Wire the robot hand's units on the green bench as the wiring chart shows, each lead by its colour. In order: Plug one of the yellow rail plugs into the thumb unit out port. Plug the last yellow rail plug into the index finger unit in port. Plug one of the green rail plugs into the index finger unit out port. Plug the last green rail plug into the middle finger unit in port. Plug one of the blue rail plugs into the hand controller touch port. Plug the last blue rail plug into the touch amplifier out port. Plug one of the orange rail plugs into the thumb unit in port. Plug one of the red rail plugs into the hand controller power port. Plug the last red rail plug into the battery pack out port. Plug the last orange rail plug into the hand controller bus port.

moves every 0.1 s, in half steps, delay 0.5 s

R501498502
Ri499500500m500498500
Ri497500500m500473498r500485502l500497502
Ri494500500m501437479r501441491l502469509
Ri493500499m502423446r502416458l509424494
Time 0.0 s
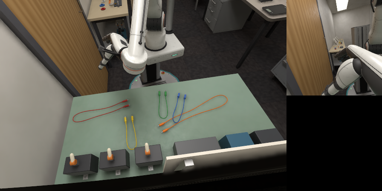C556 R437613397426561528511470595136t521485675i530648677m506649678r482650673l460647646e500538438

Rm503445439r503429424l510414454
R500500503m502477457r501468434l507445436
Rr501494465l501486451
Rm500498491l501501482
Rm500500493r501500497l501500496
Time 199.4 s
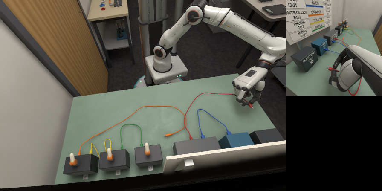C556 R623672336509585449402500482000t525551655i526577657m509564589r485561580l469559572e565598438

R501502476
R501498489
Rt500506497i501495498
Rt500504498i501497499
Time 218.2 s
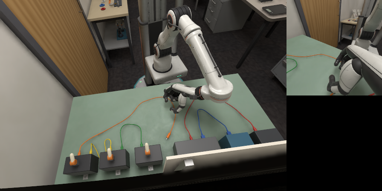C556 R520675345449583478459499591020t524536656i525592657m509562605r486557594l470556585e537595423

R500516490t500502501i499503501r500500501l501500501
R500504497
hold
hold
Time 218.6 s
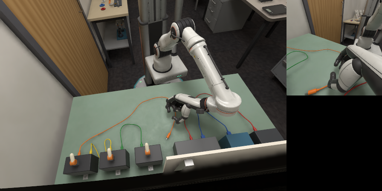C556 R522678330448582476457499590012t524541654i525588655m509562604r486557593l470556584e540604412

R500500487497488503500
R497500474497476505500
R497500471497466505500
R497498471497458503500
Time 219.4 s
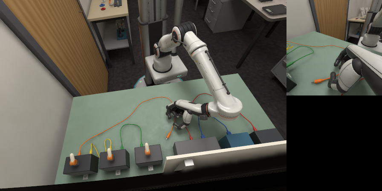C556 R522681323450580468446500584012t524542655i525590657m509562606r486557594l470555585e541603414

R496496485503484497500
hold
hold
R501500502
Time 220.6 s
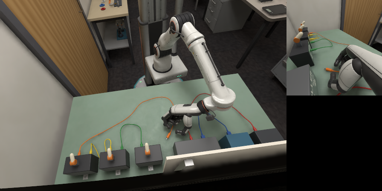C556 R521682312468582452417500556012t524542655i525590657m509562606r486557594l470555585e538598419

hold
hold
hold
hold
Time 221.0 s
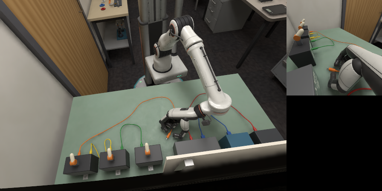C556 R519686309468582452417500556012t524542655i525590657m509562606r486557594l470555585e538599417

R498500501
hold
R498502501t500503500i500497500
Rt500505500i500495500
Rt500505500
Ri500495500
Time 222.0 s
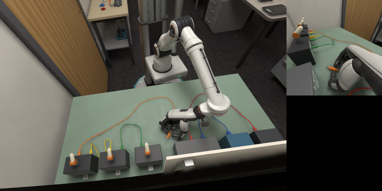C556 R519687309468582452417500556006t524547655i525587657m509561606r486557594l470555585e538599417

Rt500504500i500495500
Rt500504500i500499500
Rt500502498i500497498m500500499l500500499
Rt501505497i501494497m500500496r500501497l500501497
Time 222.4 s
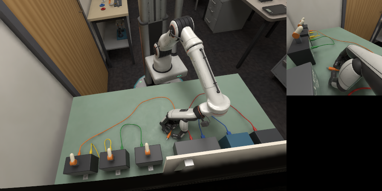C556 R519687309468582452417500556001t524549655i526581657m509561606r486557594l470555585e538599417

Rt501507496i501491495m500499495r500500496l501500496
R501500502t501506498i501493497m500500495r500500496l501501496
R501502502t500504498i501495498m500500495r500500496l501501496
Rm500500495r500500496
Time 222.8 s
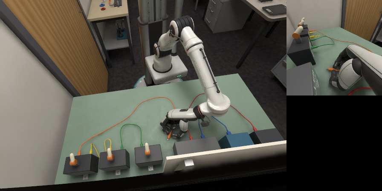C556 R519687309468582452417500556000t524552655i526579658m509561606r486557594l470555585e538599417

R498502501m500500496r500501496l500501497
Rt501505498i501494497m500500496r500501496l500501497
R498500501t501506498m500500496r499501496l500501497
Rt500507497i501493496m500500496r499501496l500501497
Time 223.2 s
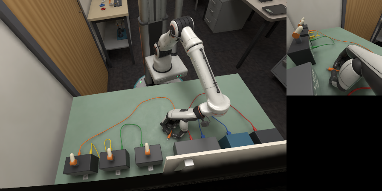C556 R519688309468582452417500556000t524551655i526578657m509561599r486557589l470557580e538600417

Ri501492496m500501497l500501497
Rt501508497m500501497r500502498
Rm500502498r500502498
R498498501l500500499
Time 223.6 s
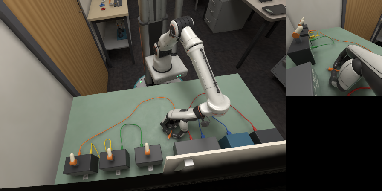C556 R519688309468582452417500556000t525551655i526578657m509562594r486558584l470558576e538600417

R498482501497490497500t501508496r499502498
R497466503495480494500t501507497
R498452507493468488500i501493496
R503456510491458486500
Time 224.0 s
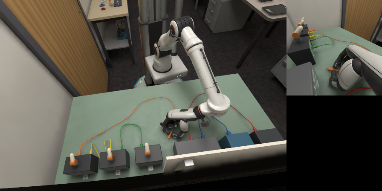C556 R519688309468582452417500556000t525551655i526578657m509563590r486560581l469559573e538600417

R514466520493452482500t501508497i502492496
R525482524496450480500t501509496
R526494507499452480500i502491496
R523504487502456483500
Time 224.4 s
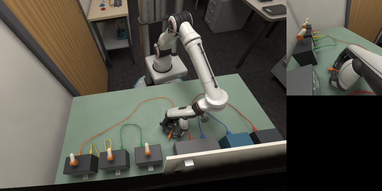C556 R519682309479581446410506544000t525551655i526578657m509564589r485561579l469559572e535593425

R513506471504466486500
R506504469504476492500
R500500482502488496500
hold
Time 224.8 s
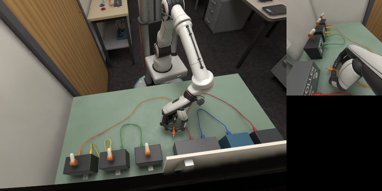C556 R526678311510580441402520509000t525551655i527577657m509564589r485561579l468559572e528584444

R498498501t501507497i501493496
Rt500505498i500495497
R500500500t500504498m500500501r500500501l501500501
Rm500500502r500499502
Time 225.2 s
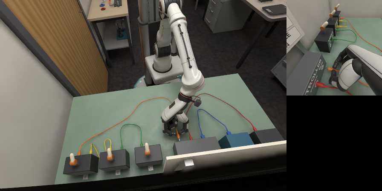C556 R528679306526580446404526492000t525551655i527577658m509564589r485561579l468559572e526584443

R501500502l501499502
R501502502i501496498m500500502r500499502
hold
hold
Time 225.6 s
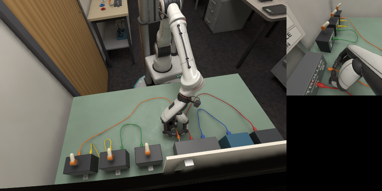C556 R528679306526580446404526492000t525551655i526577658m509564589r485561579l469559572e526584443

hold
hold
R499496498
R498496494502500499500
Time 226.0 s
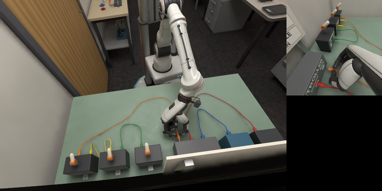C556 R528680306526580446404526492000t525551655i526577657m509564592r486560582l469558574e526584443

R496496493
R498496494501500502500
R498496494
R501498494
R501500494
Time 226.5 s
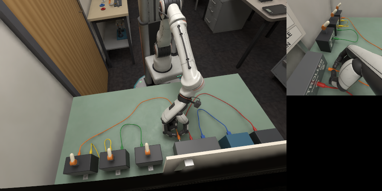C556 R528680305527580447404527492000t525551655i526577658m509564592r486560582l469558574e526584442

R501498494
R501498494
R499498496
hold
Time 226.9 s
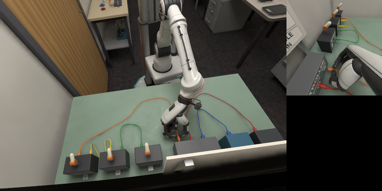C556 R528679303526581447404526493000t525551655i526577658m509564592r486560582l469558574e526585440

Rt501505498
Rt502506497i501495497m500500499r500501499
Ri501494497m500500498r500501498l501501499
Rt501509496i501492495m500500499
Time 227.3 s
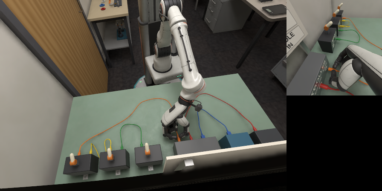C556 R528680302526581447404526493000t524551655i526577658m509564592r486560582l469558574e526585439

R500496500t502514493i502487492r500500499l501500500
Rt503519490i504482489
Rm500500499l500500499
R502498499r500501499
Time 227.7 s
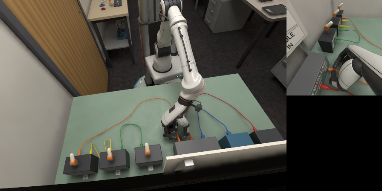C556 R528680302526581447404526492000t524551655i526577657m509564591r486560581l469558574e526585439

hold
R500496497
hold
R502496496
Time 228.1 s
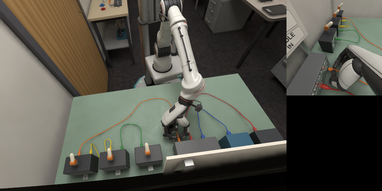C556 R528679302526581447404526492000t524551655i526577657m510564591r486560581l469559573e526585439

R502496493
R504496492
R502496493
R502496493
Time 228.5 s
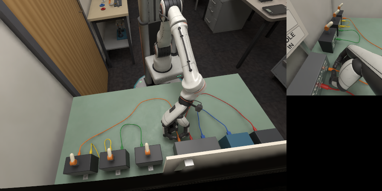C556 R528679302526581447404526493000t524551655i526577657m510564590r486561580l469559573e526585439

R504496492
R504496489
R504498489
R504498489
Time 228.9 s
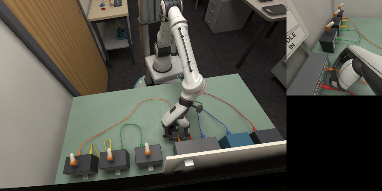C556 R529679301526581447404526493000t524551655i526577657m510564590r486561580l469559573e527586438

R503496487
R504496486
R504496486
R504496486
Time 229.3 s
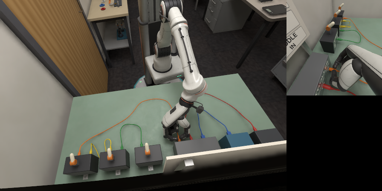C556 R529679300526581447404526493000t523551655i526578658m510564590r486561580l469559573e527586437

hold
hold
hold
R500496500t506518491m500501499r499500499
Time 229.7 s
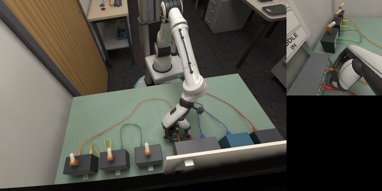C556 R529679299526581447404526493000t522552654i526578658m510564590r486561580l469559573e527587436

R499496506
R499498506
hold
hold
Rt505515494i503485491r500501499l500501499
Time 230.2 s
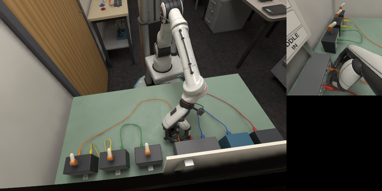C556 R529679298526581447404526493000t522552655i526578658m510564590r486561580l469559572e527587436

R498496504t504510496i502489494m500500499r500501498
R497494505t504509496i502490494r500501499
hold
Rt504512494i503488492m500500501
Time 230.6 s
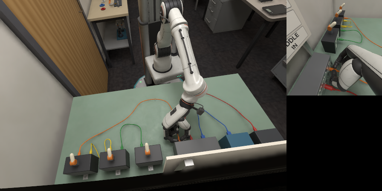C556 R529679298526581447404526492000t523552655i526578658m510564589r485561580l469559572e527587436

Rt503514493i503486491l501499501
Rt503515492i503485490
Rt503513494i502487492
Rt501505498i501495497l500501500
Rt501500500i501500500
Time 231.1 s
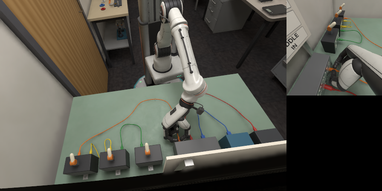C556 R529679299526581447404526492000t525551655i526577658m510564588r485562579l468560571e527586436

Rt500498500i500501500
Rt500498500i500502500
Rt500497500i500503500
Rt500495500i499507500m500499503r500499502l500499502
Rt500493499i499510499m500498509r500498504l502496504
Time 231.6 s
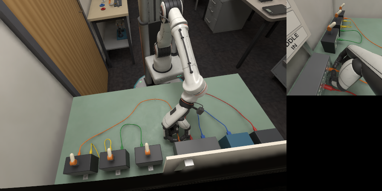C556 R529679299526581447404526492000t525551655i526578658m510564589r485562579l468560572e527586436

Rt500496499m499497511r500497509l502496508
Ri499504499m499498510r501495507l501499504
Rm499500507r500498508l501500503
Rt500501500m500500503r500499506l501500502
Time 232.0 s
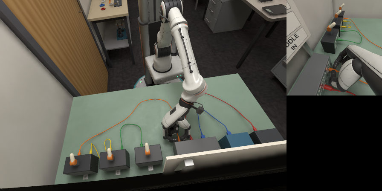C556 R529679299526581447404526492003t525549656i526580658m510564589r485562579l468560572e527586437

Rm500501503
Rr500500503l500500502
Rl500500502
Rl500500502
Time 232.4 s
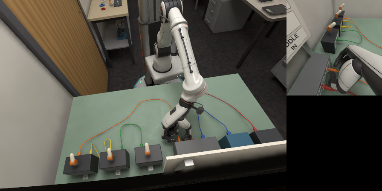C556 R529679299526581447404526492010t525543654i525589657m509561601r486557588l469557578e527586437

Rl500500502
R500496503l501500502
R498478510496500501500
R497458521493498504500l501499501
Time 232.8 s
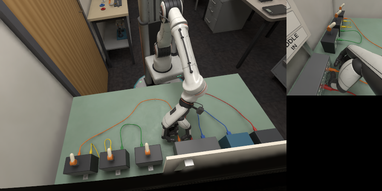C556 R529679299526581447404526492010t525544655i525590657m509562605r486557594l469556582e527586437

R495436538485496510500l500499501
R493426555479496515500t500497500i500502500
R492422569480492519500t499492500i499507499
R490428576484490521500t499492500i499507499
R492440572494490521500i499505500
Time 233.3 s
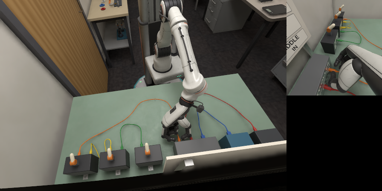C556 R528674301525580445404525491010t525544655i525590657m509562605r486557594l470556584e526585441

R491450564504492517500
R492462550505494512500
R494474536504498507500
R498486520
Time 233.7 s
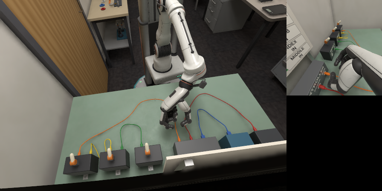C556 R527658314519574435402510482019t524538654i524595656m509562605r486557594l470555585e523580462

R499494506
hold
hold
hold
